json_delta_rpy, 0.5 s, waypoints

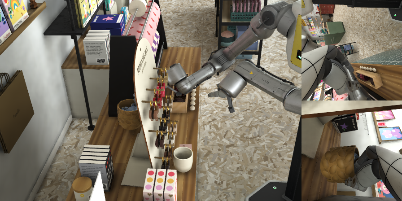R 626 -549 134, 33 -64 -70, 94 27 20, 0, tips 16 37 135, 18 54 135, 7 48 68, -11 46 60. L 437 -238 253, 12 -81 -58, 98 2 17, 14, tips 15 -29 134, 17 -72 135, 7 -46 80, -11 -43 71. Camera 1417 676 1140, -48 -67 -56, -79 61 -6

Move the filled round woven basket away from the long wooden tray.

{"right": {"position": {"x": 47.0, "y": -35.3, "z": -18.5}, "rotation": {"roll": 0.1, "pitch": -0.7, "yaw": -3.4}, "thumb": {"thumb_x": 4.0, "thumb_y": 30.3, "thumb_z": -12.1}, "index": {"index_x": 5.2, "index_y": -25.8, "index_z": -12.9}, "middle": {"middle_x": 0.0, "middle_y": -0.8, "middle_z": 0.5}, "ring": {"ring_x": 0.0, "ring_y": -0.1, "ring_z": 0.3}}, "left": {"position": {"x": -0.2, "y": 0.0, "z": 0.1}, "grip": 0.13, "thumb": {"thumb_x": 0.4, "thumb_y": -0.2, "thumb_z": 0.0}, "index": {"index_x": -0.1, "index_y": 0.5, "index_z": -0.1}, "middle": {"middle_x": -0.1, "middle_y": -0.1, "middle_z": 0.2}, "ring": {"ring_x": 0.1, "ring_y": -0.1, "ring_z": -0.7}}}
